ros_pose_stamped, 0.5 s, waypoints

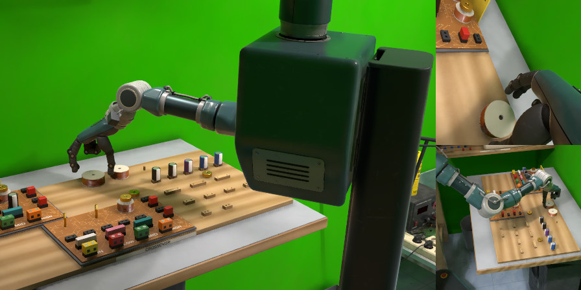R 633 -376 52, 0 0 -100, 99 16 0, 76, tips 15 2 124, 24 91 125, 6 94 125, -10 40 66, -21 39 60. Base. Camera -150 931 705, 31 -88 -36, -94 -35 4
pose: {position: {x: 0.6334, y: -0.3755, z: 0.0519}, orientation: {x: 0.647, y: 0.762, z: 0.000, w: 0.001}}
gripper: {position: 0.0759}
thumb: {thumb_x: 0.0150, thumb_y: 0.0017, thumb_z: 0.1242}
index: {index_x: 0.0237, index_y: 0.0914, index_z: 0.1254}
middle: {middle_x: 0.0059, middle_y: 0.0937, middle_z: 0.1251}
ring: {ring_x: -0.0099, ring_y: 0.0399, ring_z: 0.0664}
little: {little_x: -0.0210, little_y: 0.0394, little_z: 0.0598}
base: {forward: 0.0000, left: 0.0000, turn_left: 0.000}

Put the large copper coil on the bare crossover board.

pose: {position: {x: 0.6337, y: -0.3754, z: 0.0296}, orientation: {x: 0.647, y: 0.762, z: 0.000, w: 0.002}}
gripper: {position: 0.0723}
thumb: {thumb_x: 0.0150, thumb_y: 0.0027, thumb_z: 0.1246}
index: {index_x: 0.0236, index_y: 0.0897, index_z: 0.1254}
middle: {middle_x: 0.0059, middle_y: 0.0906, middle_z: 0.1253}
ring: {ring_x: -0.0099, ring_y: 0.0398, ring_z: 0.0659}
little: {little_x: -0.0216, little_y: 0.0395, little_z: 0.0594}
base: {forward: -0.0001, left: 0.0000, turn_left: 0.000}
